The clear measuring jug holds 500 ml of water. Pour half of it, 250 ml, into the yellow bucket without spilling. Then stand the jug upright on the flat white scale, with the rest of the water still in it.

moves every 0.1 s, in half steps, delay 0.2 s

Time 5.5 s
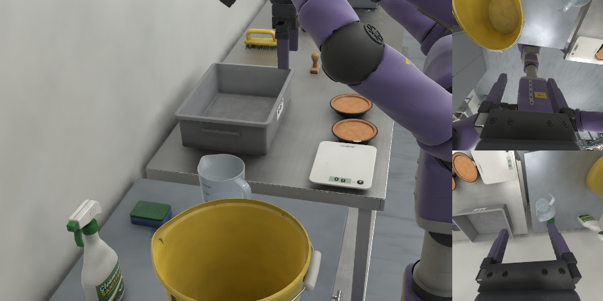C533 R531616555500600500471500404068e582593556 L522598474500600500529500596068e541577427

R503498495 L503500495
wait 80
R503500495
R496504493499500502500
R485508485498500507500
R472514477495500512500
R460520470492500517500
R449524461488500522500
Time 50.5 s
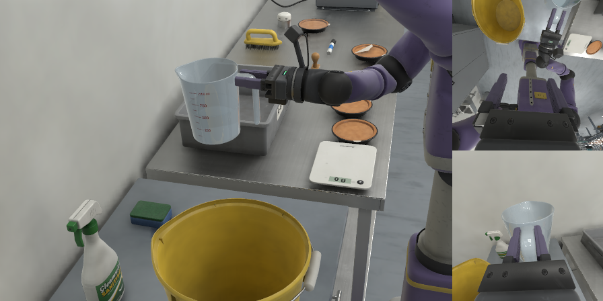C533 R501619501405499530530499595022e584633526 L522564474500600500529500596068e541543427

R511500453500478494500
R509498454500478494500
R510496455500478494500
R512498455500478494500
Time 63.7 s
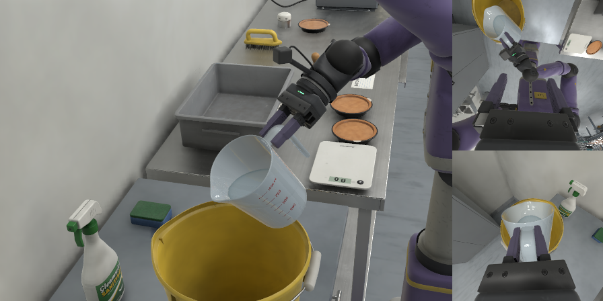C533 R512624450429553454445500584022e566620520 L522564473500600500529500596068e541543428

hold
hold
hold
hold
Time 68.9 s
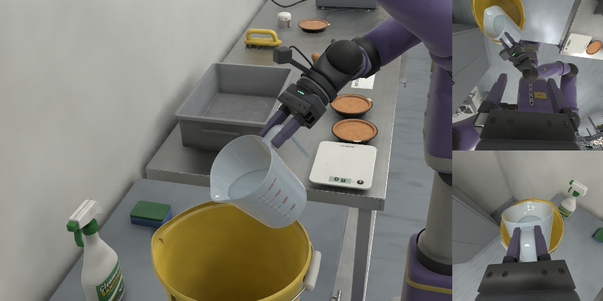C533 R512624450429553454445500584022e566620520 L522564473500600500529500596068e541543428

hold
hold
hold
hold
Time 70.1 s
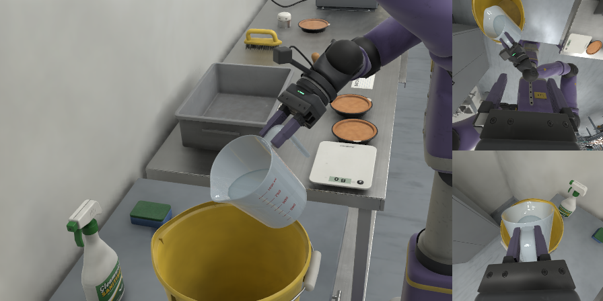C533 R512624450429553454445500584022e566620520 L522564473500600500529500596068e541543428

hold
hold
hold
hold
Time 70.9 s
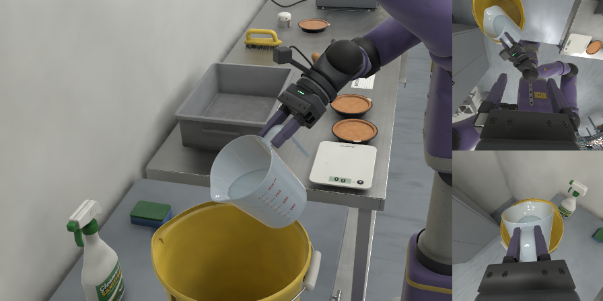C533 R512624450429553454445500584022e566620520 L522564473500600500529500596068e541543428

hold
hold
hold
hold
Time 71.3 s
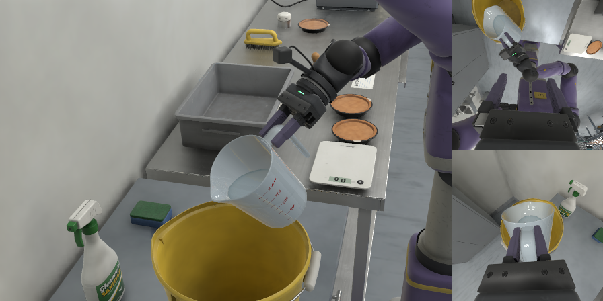C533 R512624450429553454445500584022e566620520 L522564473500600500529500596068e541543428

hold
hold
hold
hold
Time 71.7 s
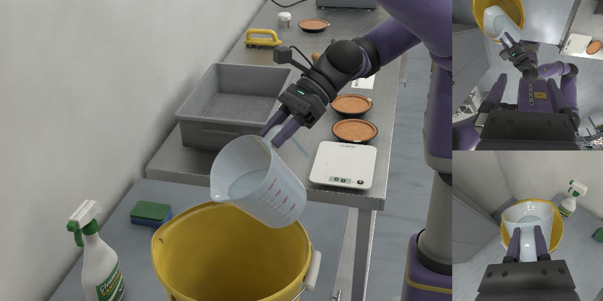C533 R512624450429553454445500584022e566620520 L522564473500600500529500596068e541543428

hold
hold
hold
hold
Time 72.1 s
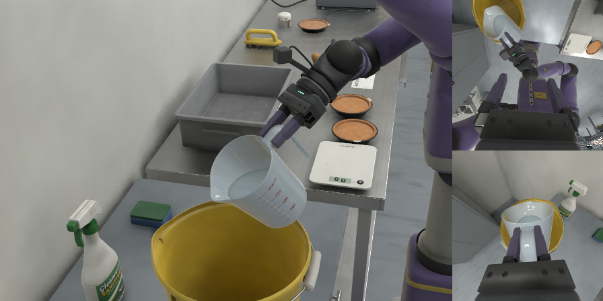C533 R512624450429553454445500584022e566620520 L522564473500600500529500596068e541543428

hold
hold
hold
hold
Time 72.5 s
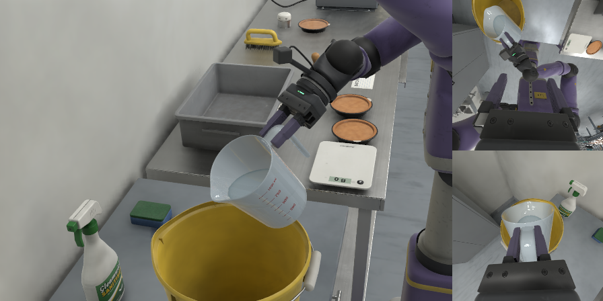C533 R512624450429553454445500584022e566620520 L522564473500600500529500596068e541543428

hold
hold
hold
hold
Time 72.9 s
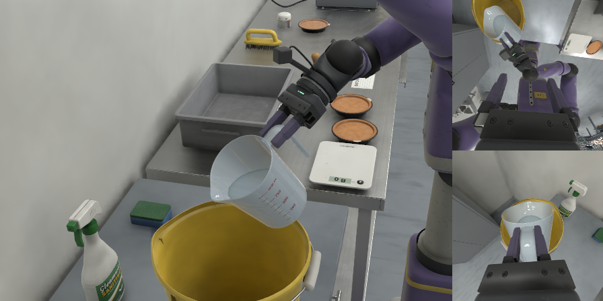C533 R512624450429553454445500584022e566620520 L522564473500600500529500596068e541543428

hold
hold
hold
hold
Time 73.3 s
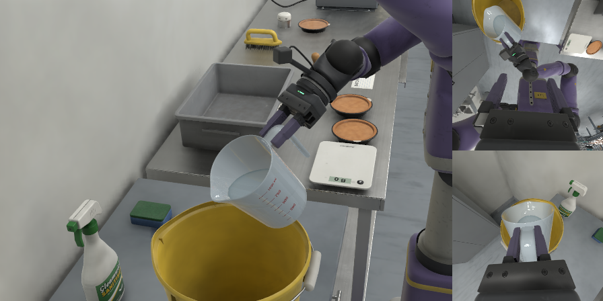C533 R512624450429553454445500584022e566620520 L522564473500600500529500596068e541543428

hold
hold
hold
hold
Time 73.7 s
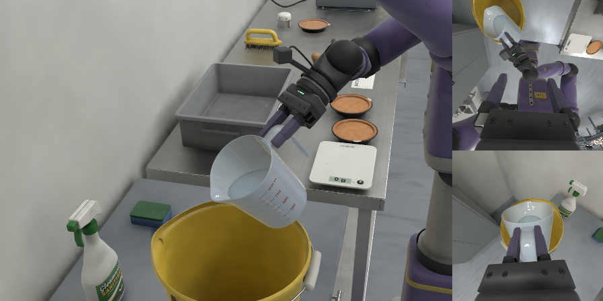C533 R512624450429553454445500584022e566620520 L522564473500600500529500596068e541543428

hold
hold
hold
hold
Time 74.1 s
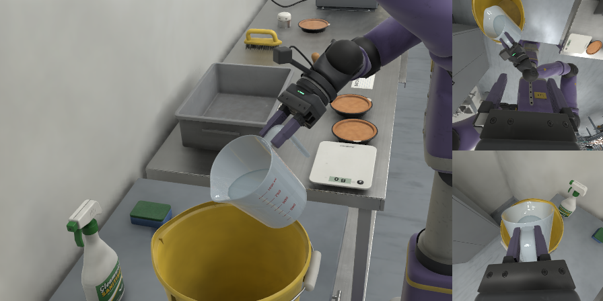C533 R512624450429553454445500584022e566620520 L522564473500600500529500596068e541543428

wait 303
R504496501500502500500
hold
R505496503500500500500
R503496503
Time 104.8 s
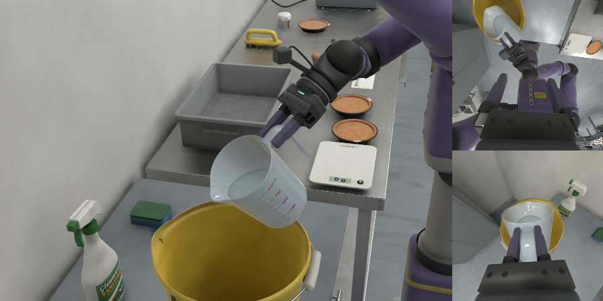C533 R512624450429553455446500584022e566620519 L522564473500600500529500596068e541543428

R502496501501500498500
R502496501
R502496501502500499500
R502494501501500498500
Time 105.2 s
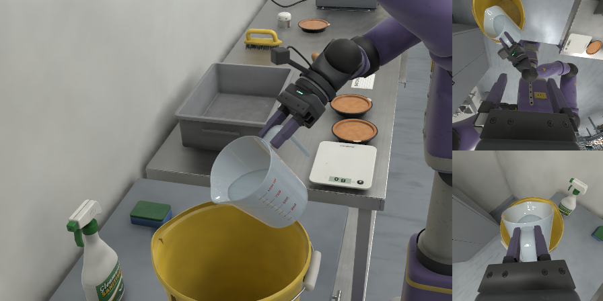C533 R511624450430555455446500584022e565619519 L522564473500600500529500596068e541543428

R502494501
R502496499502500499500
R502498499503500497500
R502496499501500496500
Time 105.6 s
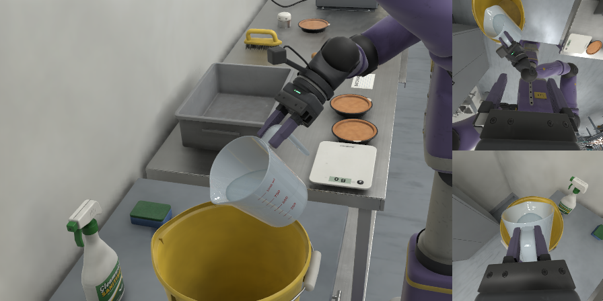C533 R511624449431558456446500584022e564618518 L522564473500600500529500596068e541543428

R502496499501500498500
R502498501503500497500
R502498501503500497500
R502496499501500498500
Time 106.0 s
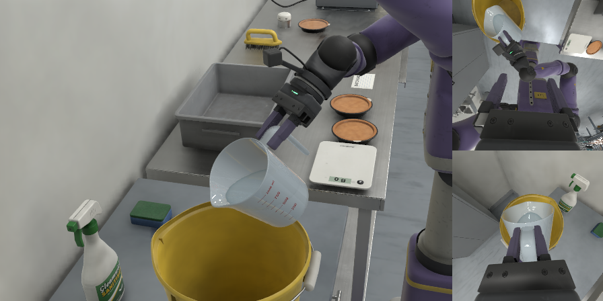C533 R510624449433561457446500584022e563617517 L522564473500600500529500596068e541543428

R502496499501500496500
R500498500503500495500
R500498500503500497500
R500498500503500497500
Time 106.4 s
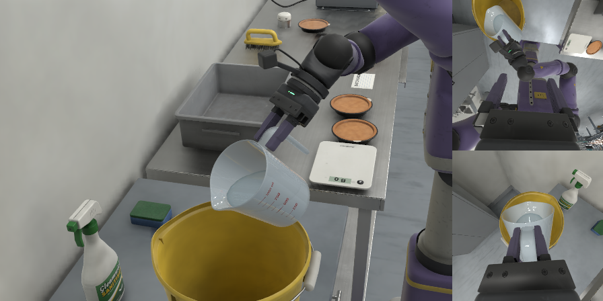C533 R509625449436564458446500584022e562616516 L522564473500600500529500596068e541543428

R502496499503500497500
R502496499503500495500
R500498500503500495500
R500498500503500497500
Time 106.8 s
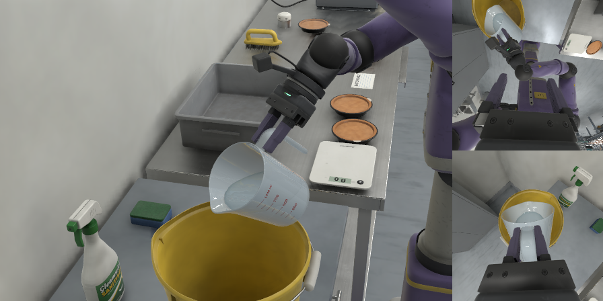C533 R508625448438568460446500584022e560614514 L522564473500600500529500596068e541543428

R502498499503500497500
R502498501501500496500
R501498502501500496500
R500496500503500497500
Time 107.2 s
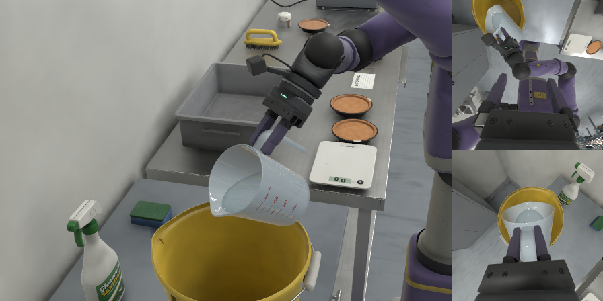C533 R507626447440571462446500584022e559612512 L522564473500600500529500596068e541543428

R502496499503500497500
R502496499503500495500
R501498502
R500498500501500498500
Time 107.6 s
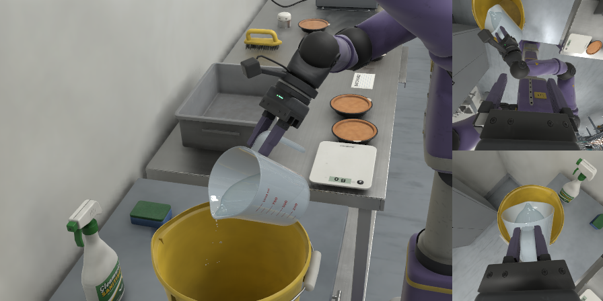C533 R506626447444574464446500584022e558611511 L522564473500600500529500596068e541543428

R502498499503500497500
R502496499503500497500
R502498501501500498500
R502496501501500498500
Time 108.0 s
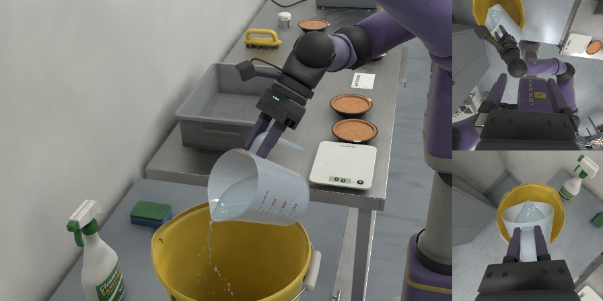C533 R505627446445576465446500584022e558609509 L522564473500600500529500596068e541543428

R502496501501500498500
R504496501501500498500
R504496501
hold
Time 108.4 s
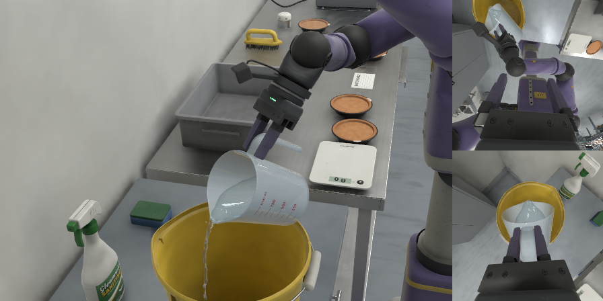C533 R505627446447578466446500584022e557609508 L522564473500600500529500596068e541543428

R503496503502500499500
hold
hold
hold
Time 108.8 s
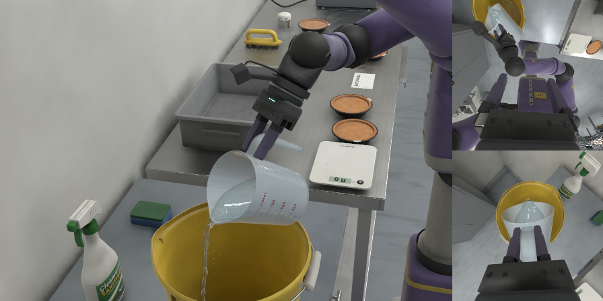C533 R505627446447578467446499584022e557608508 L522564473500600500529500596068e541543428

hold
hold
hold
hold
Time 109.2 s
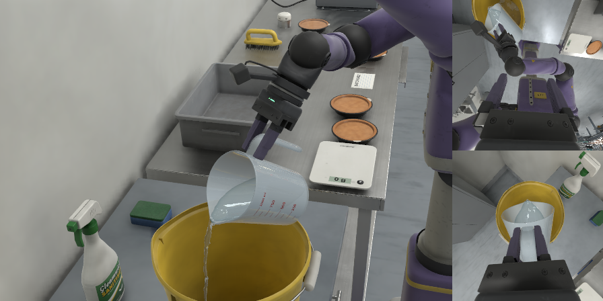C533 R505627446447578466446499584022e557608508 L522564473500600500529500596068e541543428

hold
hold
hold
hold
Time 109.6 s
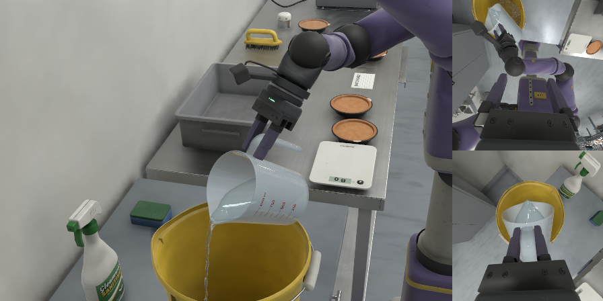C533 R505627446447578467446499584022e557608508 L522564473500600500529500596068e541543428

hold
hold
hold
hold
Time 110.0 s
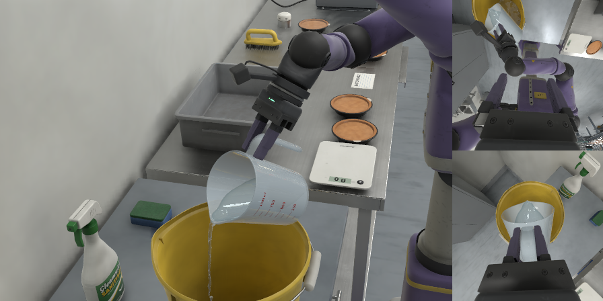C533 R505627446447578466446499584022e557608508 L522564473500600500529500596068e541543428

hold
hold
hold
hold
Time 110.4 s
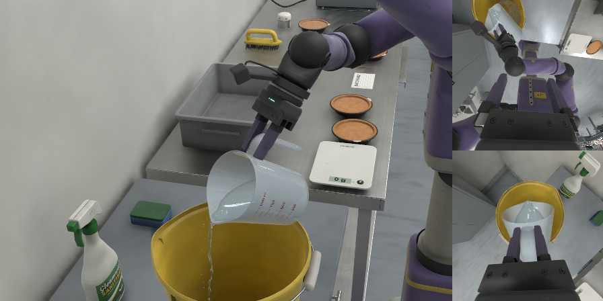C533 R505627446447578466446499584022e557608508 L522564473500600500529500596068e541543428

hold
hold
hold
hold
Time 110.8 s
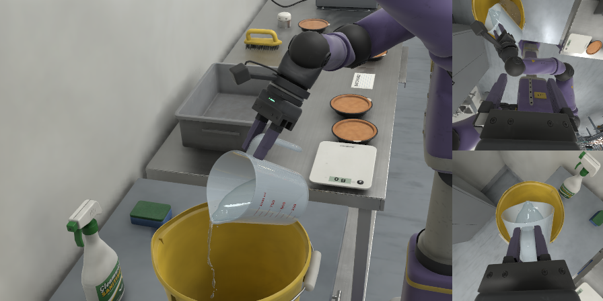C533 R505627446447578466446499584022e557608508 L522564473500600500529500596068e541543428

hold
hold
hold
hold
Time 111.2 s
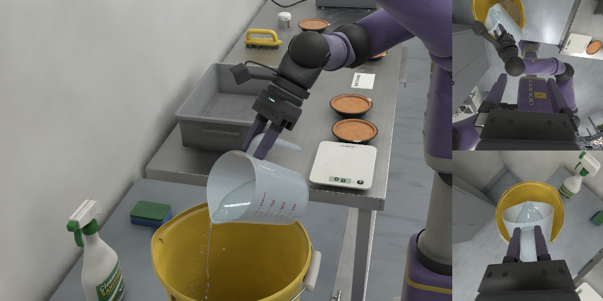C533 R505627446447578466446499584022e557608508 L522564473500600500529500596068e541543428

hold
hold
hold
hold
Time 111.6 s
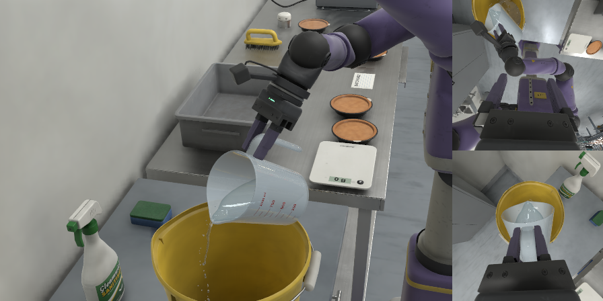C533 R505627446447578466446499584022e557608508 L522564473500600500529500596068e541543428

hold
hold
hold
hold
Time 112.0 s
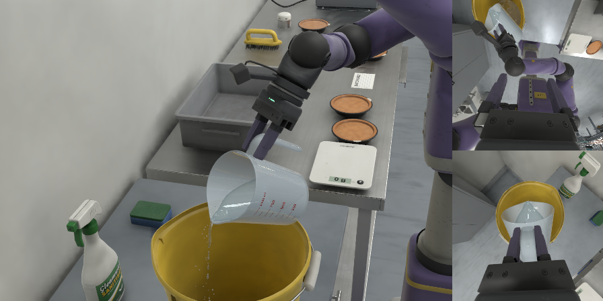C533 R505627446447578466446499584022e557608508 L522564473500600500529500596068e541543428

hold
hold
hold
hold
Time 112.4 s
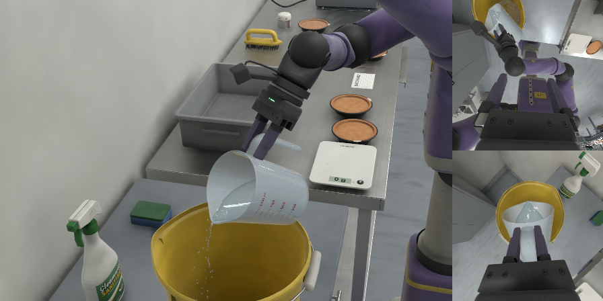C533 R505627446447578467446499584022e557608508 L522564473500600500529500596068e541543428

hold
hold
hold
hold
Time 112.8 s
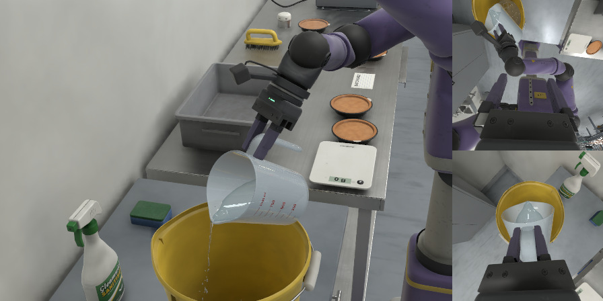C533 R505627446447578466446499584022e557608508 L522564473500600500529500596068e541543428

hold
hold
hold
hold
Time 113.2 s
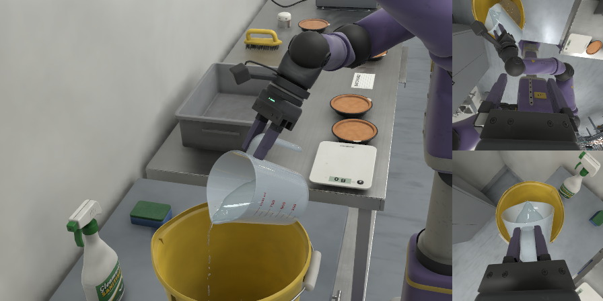C533 R505627446447578466446499584022e557608508 L522564473500600500529500596068e541543428

hold
hold
hold
hold
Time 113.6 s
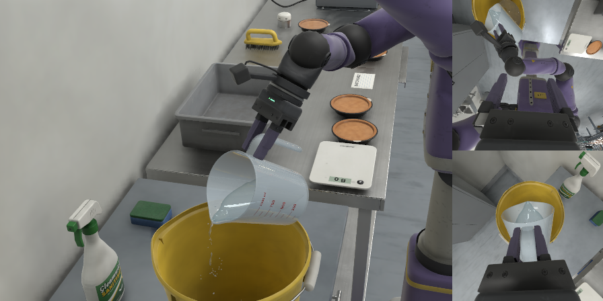C533 R505627446447578466446499584022e557608508 L522564473500600500529500596068e541543428

hold
hold
hold
hold
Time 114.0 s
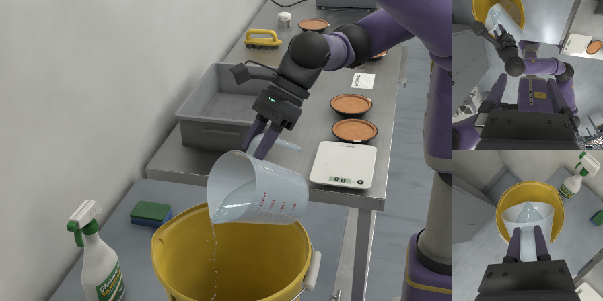C533 R505627446447578466446499584022e557608508 L522564473500600500529500596068e541543428

hold
hold
hold
hold
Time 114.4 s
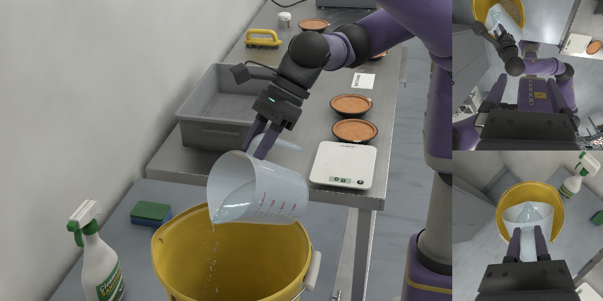C533 R505627446447578466446499584022e557608508 L522564473500600500529500596068e541543428

hold
hold
hold
hold
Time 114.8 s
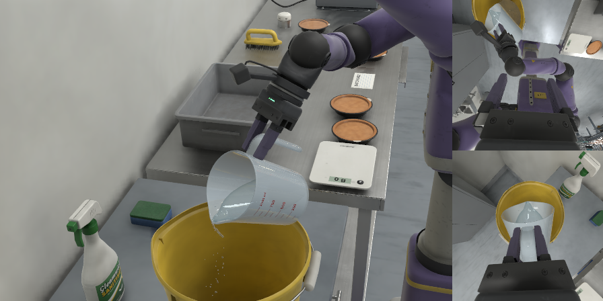C533 R505627446447578466446499584022e557608508 L522564473500600500529500596068e541543428

hold
hold
hold
hold
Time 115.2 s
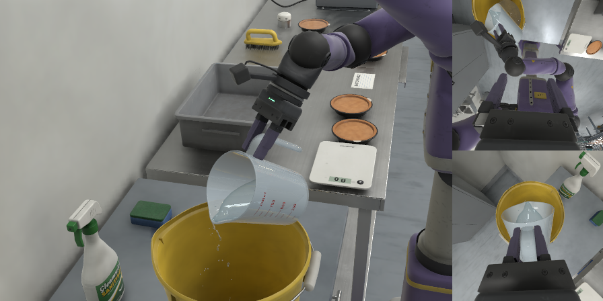C533 R505627446447578466446499584022e557608508 L522564473500600500529500596068e541543428

hold
hold
hold
hold
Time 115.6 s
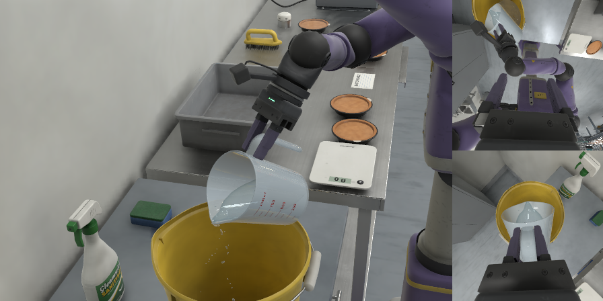C533 R505627446447578466446499584022e557608508 L522564473500600500529500596068e541543428

hold
hold
hold
hold
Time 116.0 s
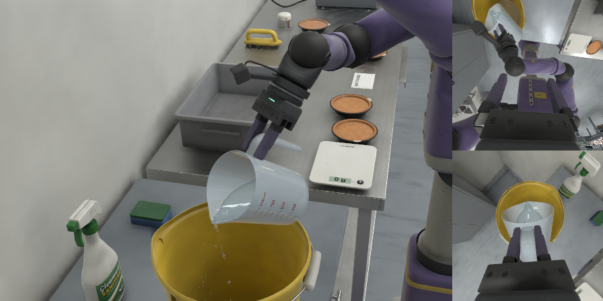C533 R505627446447578466446499584022e557608508 L522564473500600500529500596068e541543428

hold
hold
hold
hold
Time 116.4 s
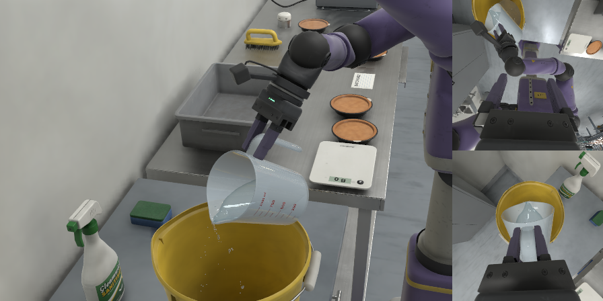C533 R505627446447578466446499584022e557608508 L522564473500600500529500596068e541543428

hold
hold
hold
hold
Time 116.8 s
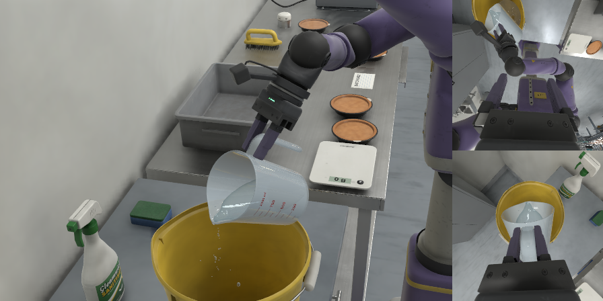C533 R505627446447578466446499584022e557608508 L522564473500600500529500596068e541543428

hold
hold
hold
hold
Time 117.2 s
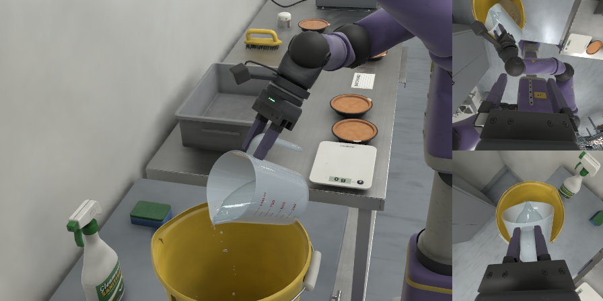C533 R505627446447578466446499584022e557608508 L522564473500600500529500596068e541543428

hold
hold
hold
hold
